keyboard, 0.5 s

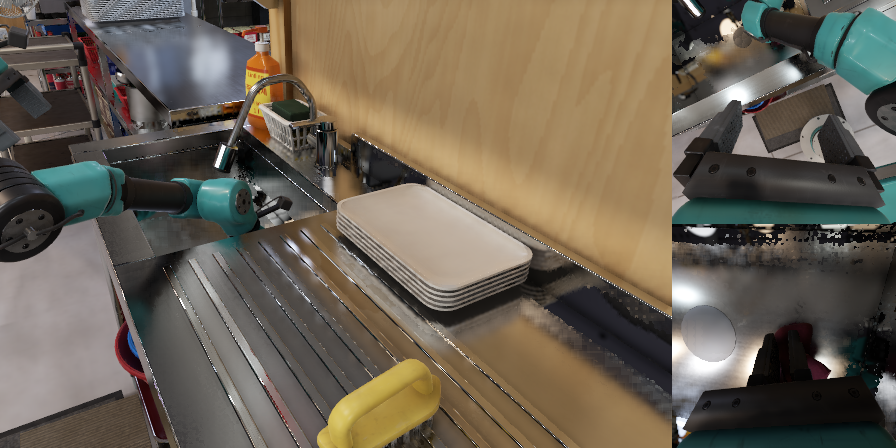R -150 628 954, 29 90 32, 71 3 -71, 14. L -496 276 803, 52 84 14, -4 18 -98, 94. Camera 1337, 1 49 87, 100 -1 0

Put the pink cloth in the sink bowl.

R> f1 z36
